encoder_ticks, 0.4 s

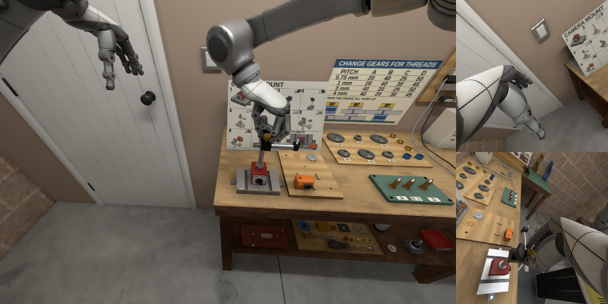R joints 128 35 -116 82 -51 106 -14, 528 -78 227, 0 0 -100, -41 -91 0, 16, tips 16 35 134, 26 66 135, 6 68 135, -11 44 68. L joints 74 68 -24 119 80 -109 58, 586 293 353, 0 0 -100, -100 0 0, 104, tips 9 10 133, 25 -112 135, 7 -113 135, -11 -113 131. Torso joints 647. Base. Camera 142 7 485, 77 4 -64, 5 -100 0
3501,2444,727,2984,1468,3256,1893,16,16,35,134,26,66,135,6,68,135,-11,44,68,2895,2827,1773,3401,2955,802,2713,104,9,10,133,25,-112,135,7,-113,135,-11,-113,131,647,0,0,2048

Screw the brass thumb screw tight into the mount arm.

3537,2486,787,3118,1272,3167,1619,16,16,33,135,25,64,136,6,65,136,-11,44,71,2896,2826,1772,3398,2955,802,2711,104,9,10,133,25,-112,135,7,-113,135,-11,-113,131,646,0,0,2048
